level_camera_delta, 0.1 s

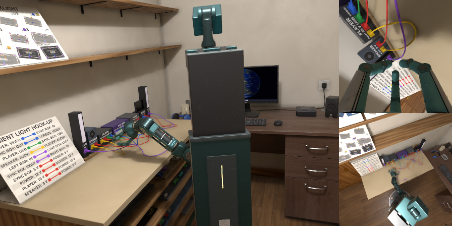R -333 501 1463, -80 56 21, 0 35 -94, 21, tips 0 -18 152, 16 9 152, -16 9 152. Base. Camera 1426, -2 25 97, 100 9 0

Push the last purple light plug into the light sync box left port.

R553521541510523475501t500499500i500500500m500500500 B500500500
